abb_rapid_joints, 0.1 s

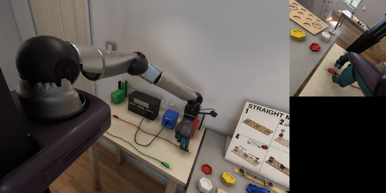R joints 5 102 -64 54 52 84 137, 442 -321 33, -1 -9 -100, -100 9 1, 27, tips 15 26 124, 24 68 125, 6 68 125, -10 40 66, -21 39 60. Torso joints 856. Base. Camera -133 -303 582, 81 32 -49, 42 -90 10
MoveAbsJ [5.1,101.7,-64.3,53.6,51.8,83.9,136.6], vmax, fine, tool0;
g_MoveTo 27.1;
Set_thumb [14.9,25.7,124.1];
Set_index [23.6,67.9,125.4];
Set_middle [5.9,67.8,124.9];
Set_ring [-9.9,40.4,65.7];
Set_little [-21.5,39.3,59.6];
Set_torso [855.8];
Set_base [0.0,0.0,0.0];

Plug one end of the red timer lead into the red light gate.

MoveAbsJ [7.2,103.7,-63.9,50.1,51.9,83.3,138.0], vmax, fine, tool0;
g_MoveTo 22.2;
Set_thumb [14.9,29.7,124.2];
Set_index [23.6,62.9,125.4];
Set_middle [5.9,63.8,124.9];
Set_ring [-9.9,40.4,65.6];
Set_little [-21.3,39.3,59.2];
Set_base [0.0,0.1,0.0];
